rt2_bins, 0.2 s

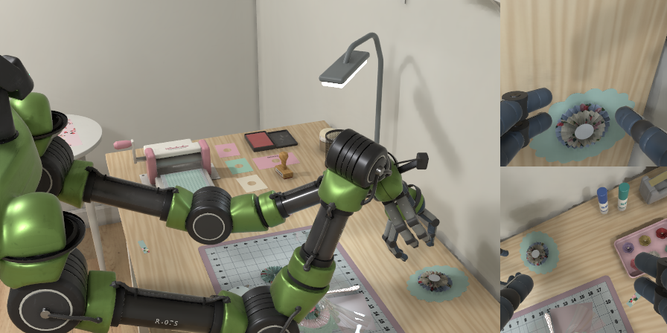R 728 -225 292, 54 -4 -84, -29 -94 -15, 86, tips 0 -52 146, 12 51 147, -12 51 147. L 865 -5 61, 26 -8 -96, 97 -1 26, 53, tips 0 36 146, 12 -35 146, -12 -34 146. Camera 156 -1222 993, 23 86 -46, 96 -28 -3

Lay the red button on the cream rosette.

0 131 159 107 124 141 147 122 128 133 124 128 123 123 128 123 123 123 167 127 129 141 152 147 128 128 128 128 128 128 128 128 128
